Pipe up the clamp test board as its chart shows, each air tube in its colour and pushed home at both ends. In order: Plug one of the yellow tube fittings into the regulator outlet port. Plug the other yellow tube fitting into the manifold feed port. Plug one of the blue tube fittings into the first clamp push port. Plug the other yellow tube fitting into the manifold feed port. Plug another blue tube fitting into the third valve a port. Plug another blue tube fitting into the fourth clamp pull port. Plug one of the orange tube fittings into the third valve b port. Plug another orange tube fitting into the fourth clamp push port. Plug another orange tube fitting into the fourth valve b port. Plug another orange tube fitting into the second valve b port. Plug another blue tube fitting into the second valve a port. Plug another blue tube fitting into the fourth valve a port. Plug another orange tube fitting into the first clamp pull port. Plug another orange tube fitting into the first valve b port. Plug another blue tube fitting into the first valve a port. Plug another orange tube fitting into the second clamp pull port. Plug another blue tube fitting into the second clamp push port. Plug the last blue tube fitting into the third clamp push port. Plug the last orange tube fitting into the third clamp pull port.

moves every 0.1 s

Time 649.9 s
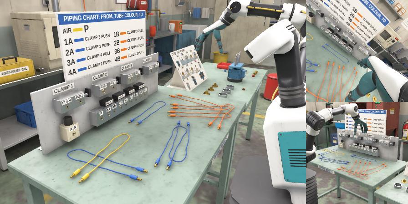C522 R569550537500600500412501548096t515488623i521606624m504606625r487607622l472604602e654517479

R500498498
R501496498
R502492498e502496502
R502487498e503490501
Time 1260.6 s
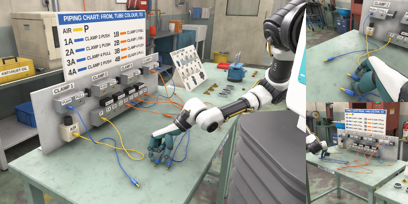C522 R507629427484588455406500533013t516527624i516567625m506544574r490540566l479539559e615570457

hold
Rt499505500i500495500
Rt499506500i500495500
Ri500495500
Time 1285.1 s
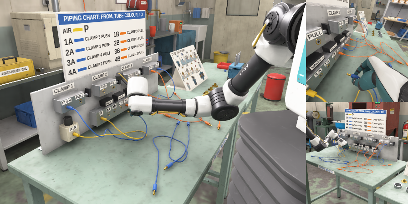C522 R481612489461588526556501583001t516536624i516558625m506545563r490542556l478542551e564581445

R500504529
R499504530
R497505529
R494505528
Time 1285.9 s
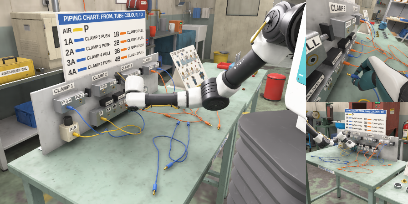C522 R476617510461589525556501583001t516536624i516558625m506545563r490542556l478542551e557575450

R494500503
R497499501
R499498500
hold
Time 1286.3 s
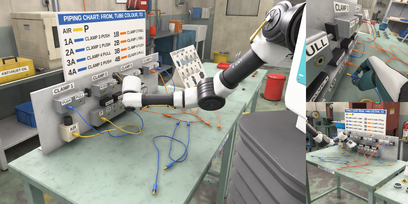C522 R474617511461589526556501583001t516536624i516558625m506545563r490542556l478542551e554574449

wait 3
R502497499
hold
Rt502511497i501488496r500501499
hold
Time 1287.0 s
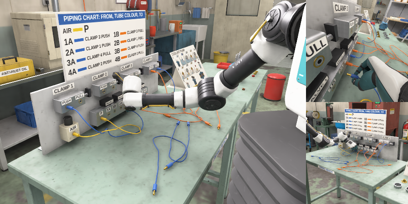C522 R474617511461588526556501583001t516536624i516558625m506545563r490542556l478542551e555574449

hold
hold
R498498501500498499500
R496498503499497498500
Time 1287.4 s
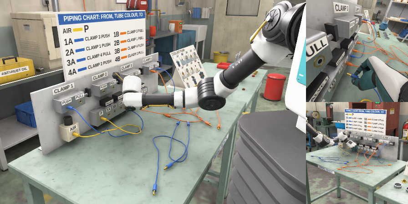C522 R474617511461589525555500583001t517536625i516558625m506545563r490543556l478542551e554574449

R494498504499497498500
R495498504499497499500
R496498502
R498498502500499500500
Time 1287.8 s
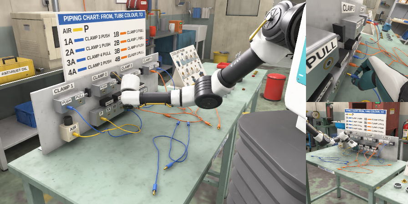C522 R471617513462590522552501586001t517536625i516558625m506545563r490543556l478542551e551573449

hold
hold
hold
R499498499500499500500
R498498499500498500500t500512496
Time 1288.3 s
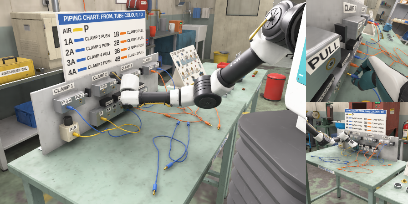C522 R470617513462590522551501586001t517536625i516558625m506545563r490543556l478542551e551572449

R498498500500498500500
R499498501
R499498501
hold
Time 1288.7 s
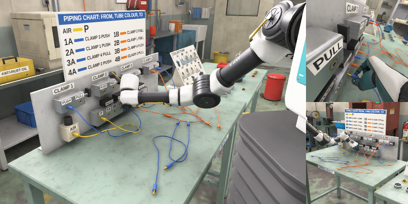C522 R469618514462590521550501587000t516536624i516558625m506545563r490543556l478542551e550572449

hold
hold
R500498500
hold
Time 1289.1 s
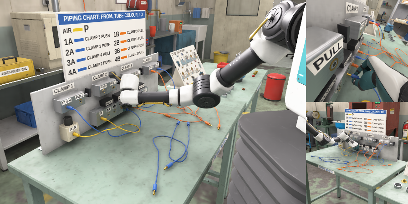C522 R469618514462590521550501587000t515536624i516558626m506545563r490543556l478542551e550572449

hold
R499497500
R498497501
R497498501
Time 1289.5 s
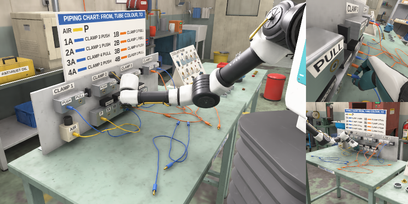C522 R469618514462590521550501587000t514536624i516558626m506545563r490543556l478542551e549572449

R497498500
hold
hold
Rt505509497
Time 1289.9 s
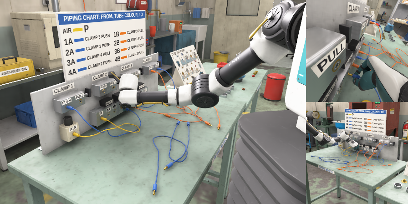C522 R469618514462590521550501587000t513538624i516557625m506545562r490543556l478542551e548571448

hold
hold
hold
R501497499
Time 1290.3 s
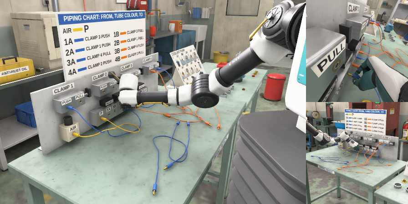C522 R469618514462590521550501587000t514538624i516557625m506545562r490543556l478542551e548571448

R502497498
R503497498
R504498497
R504498497
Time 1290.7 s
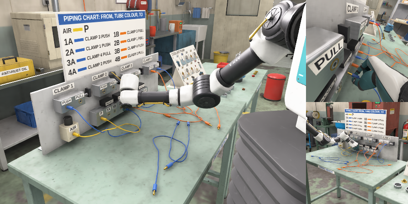C522 R469617514462590521550501587000t517538624i516557625m506545562r490543556l478542551e550572449

R504498498
hold
hold
hold
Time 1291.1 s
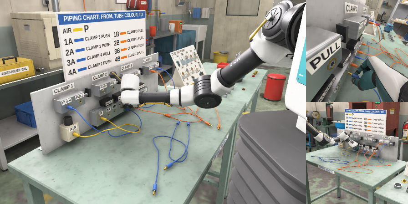C522 R470617514462590521550501587000t517538624i516557625m506545562r490543556l478542551e551572449

Rt500509498i502489496
hold
hold
hold
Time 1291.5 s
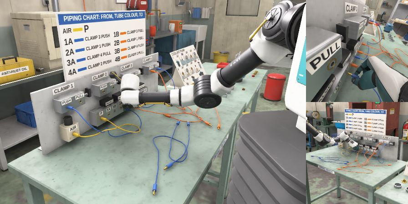C522 R470617514462590521550501587000t517537625i516556625m506545562r490543556l478542551e551572449

hold
hold
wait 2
Rt499510496
hold
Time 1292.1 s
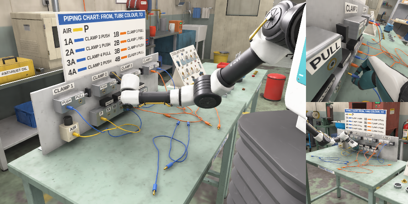C522 R470617513462590521550501587000t517537625i516556625m506545562r490543556l478542551e551572449

hold
hold
hold
hold
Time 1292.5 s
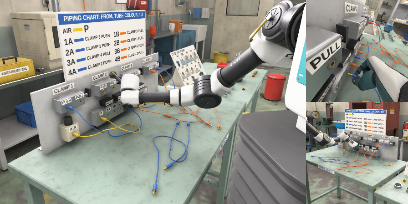C522 R470617513462590521550501587000t516537624i516556625m506545562r490543556l478542551e551572449

hold
hold
hold
hold
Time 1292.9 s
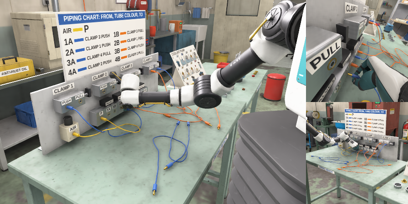C522 R470617513462590521550501587000t515537624i516556625m506545562r490543556l478542551e551572449

hold
hold
Rt502509497
hold
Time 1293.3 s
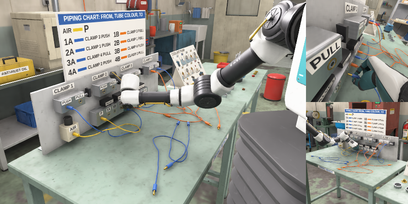C522 R470617513462590521550501587000t515537624i516556625m506545562r490543556l478542551e551572449

hold
hold
hold
hold
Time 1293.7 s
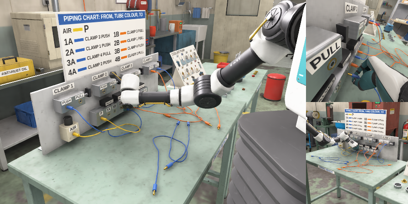C522 R470617513462590521550501587000t516537624i516556625m506545562r490543556l478542551e551572449

hold
hold
hold
hold
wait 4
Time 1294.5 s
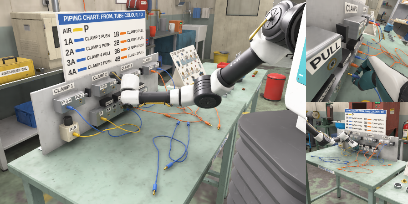C522 R470617513462590521550501587000t516537624i516556625m506545562r490543556l478542551e551572449

hold
hold
hold
hold
hold
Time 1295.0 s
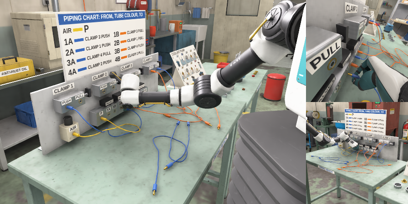C522 R470617513462590521550501587000t516537624i516556625m506545562r490543556l478542551e551572449

hold
hold
hold
hold
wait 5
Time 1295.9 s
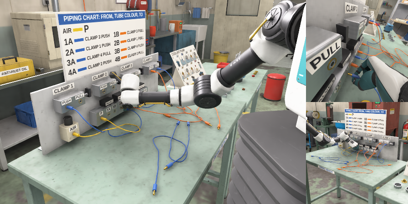C522 R470617513462590521550501587000t516537624i516556625m506545562r490543556l478542551e551572449

hold
hold
hold
hold
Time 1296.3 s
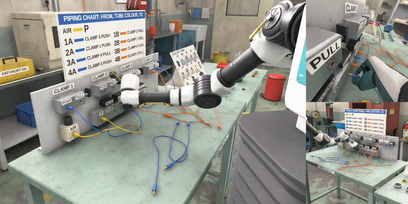C522 R470617514462590521550501587000t516537624i516556625m506545562r490543556l478542551e551572449

hold
hold
hold
hold
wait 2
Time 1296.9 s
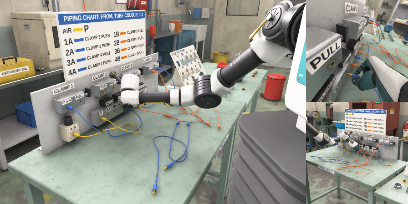C522 R470617513462590521550501587000t516537624i516556625m506545562r490543556l478542551e551572449

hold
hold
hold
hold
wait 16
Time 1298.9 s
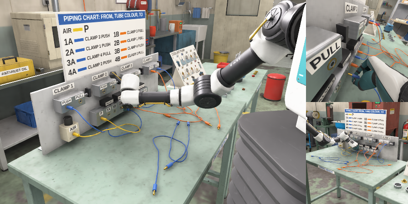C522 R470617513462590521550501587000t516537624i516556625m506545562r490543556l478542551e551572449

hold
R500499499501501500500
R499499499500502500500
R498499499
R498498500
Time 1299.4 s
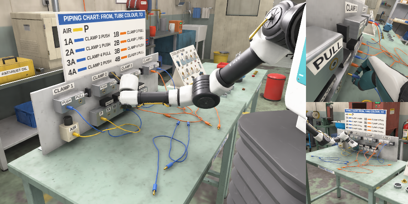C522 R470618514462590522551501586000t516537624i516556625m506545562r490543556l478542551e549572448

R499498500
R499497500
hold
R500498500
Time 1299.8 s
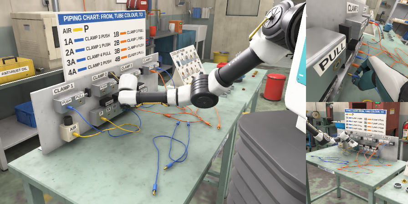C522 R469618514462590522551501586000t516537624i516556625m506545562r490543556l478542551e548571448

hold
hold
hold
hold
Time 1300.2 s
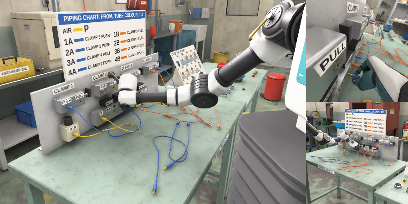C522 R468618514462590522551501586000t516537624i516556625m506545562r490543556l478542551e548571448

hold
hold
R499498500501501500500
hold
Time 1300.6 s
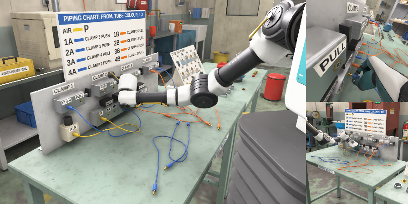C522 R468618514462590522552500586000t516537624i516556625m506545562r490543556l478542551e547571447

R498497500500501500500
R499497500
hold
hold
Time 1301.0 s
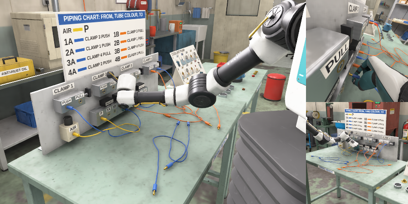C522 R468618515463590523552500585000t516537624i516556625m506545562r490543556l478542551e546570447

R499498500500501501500t501510497i502488495
R498498500t501511497i502487495
R497497500500501500500t502512496
hold
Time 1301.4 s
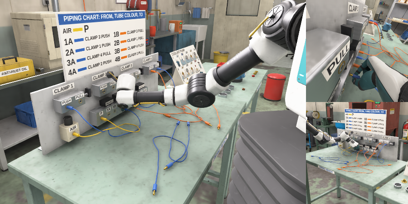C522 R467618515463590523553501585000t515537624i516556625m506545562r490543556l478542551e544570446

R497497500
R498498500500501500500
hold
hold
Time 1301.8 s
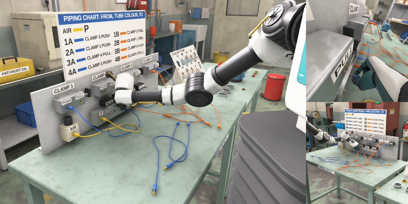C522 R466617515463590523554500584000t515538624i516556625m506545562r490543556l478542551e543569446

hold
R501498499
R502498498
R503498498
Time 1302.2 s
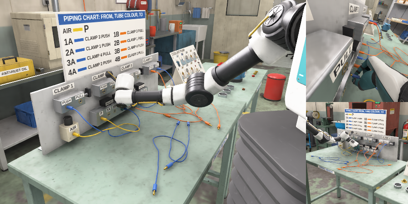C522 R467617515463590523554500584000t515538624i516556625m506545562r490543556l478542551e543569446

R503498498
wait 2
Rt501509497i502490496
Rt500503499i500497499
Rt500499500i500501500
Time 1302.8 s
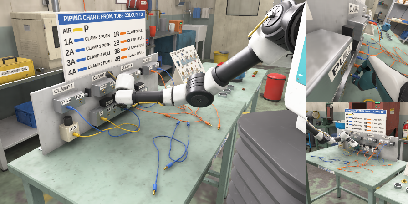C522 R467618515463590523554500584000t516537624i516556625m506545562r490543556l478542551e544570446

Rt500497500i500503500
Rt500495500i500505500
Rt499494500i499507500m500499505r500498504l500498504
Ri499505500m500499504l500499503
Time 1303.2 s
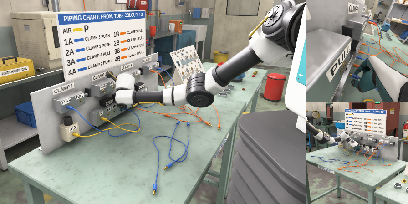C522 R467618515463590523554500584007t516531624i516563625m506544565r490542558l478541552e544570446

Rm500499508r500498507l501498506
Rm500500505l500499502
Rl500500502
R502498498m500500502r500500502l500500502
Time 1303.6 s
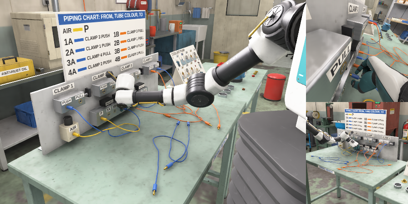C522 R467618515463590523554500584009t516529624i515564625m506544571r490540563l478540556e544570446

R505497496501501501500m500500502r500500502
R508497494501503502500m500500502
R510497494501504502500m500500502r500500502l500500502
R511497495501504501500m500500502l500499502
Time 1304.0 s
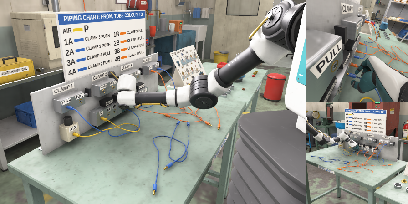C522 R470617513462589526558501582009t516529624i515564625m506543573r490540566l478540559e547572447

R509498496501503501500
R506498496501502501500
hold
R502498498500501500500
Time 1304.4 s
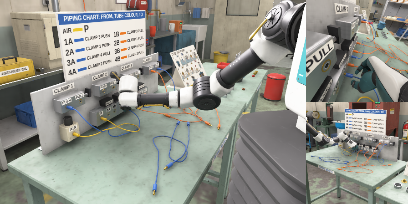C522 R472617512462588528560500580009t516529624i515564625m506543574r490540566l478539560e550573447

hold
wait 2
R500498500t500505500i500497500
hold
hold
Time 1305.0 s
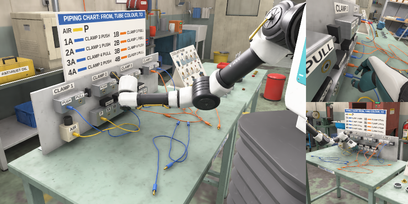C522 R472617512462588528560500580005t516533624i516562625m506543574r490540566l478539560e549573447

Rt499504500i500497500
Rt499504500i500497500
Rt499504500i500497500
Rt500505500i500496500
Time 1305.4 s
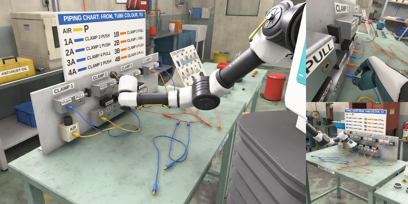C522 R472617512462588528560500580000t515537624i516559625m506543574r490540566l478539560e549573447

Rt500504500
Rt500505500i500496500
Rt500506500i500496500
R500498500t500506500i500495500
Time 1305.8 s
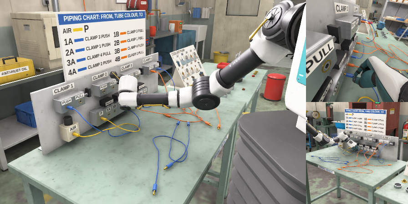C522 R472617512462588528560500580000t515541625i516557626m506543574r490540566l478539560e549573447

R499498500t500506499i501494499
R498497500t500506499i501492499
R497498500i501495498
R496498501t502518495i503485495m500500499r500500499l501501499
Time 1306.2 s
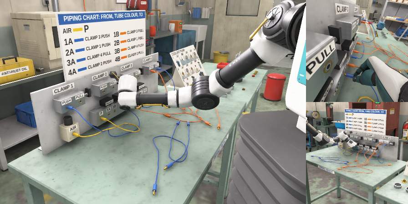C522 R471617513463588528560500580000t513542626i516556627m506543574r490540566l478539560e548572447

R496499501t503522493i503481493m500500497r500500497l501500497
R495498501t503515496i502487496m500500497
R494498502t503513496i502489496m500499497r500500497l500500498
R493498503l500501499
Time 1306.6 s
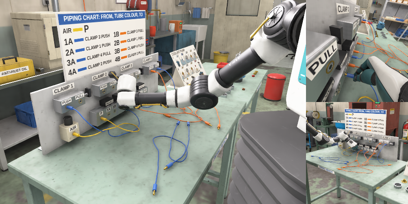C522 R471617513463589528561500580000t512543625i516556627m506545572r490540563l479539557e546572446

R492498503
R492499503
R491498503
R490498504
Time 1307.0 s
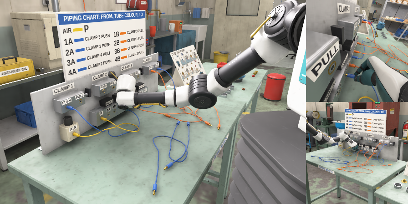C522 R470617513464589528561500579000t510544625i516557626m506544570r490540562l479540556e545571445

R489498504
R489498503
R491499502
Rt511512497i502485495
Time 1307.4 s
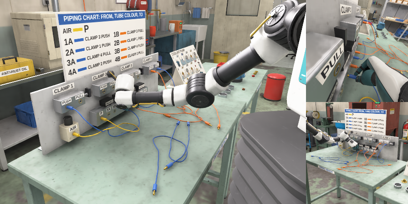C522 R469617514464589528561500579000t504545624i516558627m506544570r490540562l479540556e543570445

Rt512513497i503484495m500500499l500500499
Rt512515496i503483494r499501499
Rt512516496i503482494m500500498
R492499501t512517495i503481493r500501498l500500499
Rt512518495i504480493
R491499501t513519494i504479492m500499498
R491499502t513520494i503478491r500500499l500501499
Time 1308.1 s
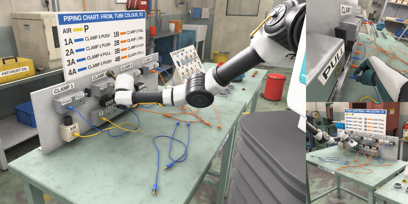C522 R469617514464589528561500579000t503546623i520557627m506545569r490541560l478540555e542569445

Rt513521493i500477490
Rt513518495i497481492
Rt514512498i498488496
Rt515510499i501490497m501498500r500500501l501499501
